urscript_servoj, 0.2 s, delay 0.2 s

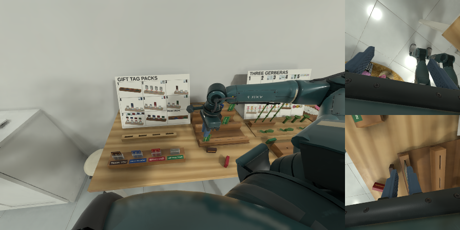R joints 106 81 -119 126 -96 78 -22, 339 -340 110, 0 0 -100, 92 -38 0, 19. L joints 84 85 -74 120 94 -98 36, 351 378 213, 0 0 -100, 0 -100 0, 110. Torso joints 380. Base. Head -28 42. Camera 103 -40 534, 66 -35 -67, -47 -88 0
servoj([1.8528, 1.4100, -2.0826, 2.1946, -1.6738, 1.3532, -0.3916]) # right
rq_move(211) # right
servoj([1.4614, 1.4757, -1.2955, 2.0948, 1.6472, -1.7160, 0.6236]) # left
rq_move(0) # left
set_torso([0.380])
set_base([0.000, 0.000, 0.0000])
set_head([-0.4903, 0.7343])

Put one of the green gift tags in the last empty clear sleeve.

servoj([1.8358, 1.4675, -2.0849, 2.1695, -1.6959, 1.3507, -0.4672]) # right
set_base([0.000, 0.000, 0.0001])
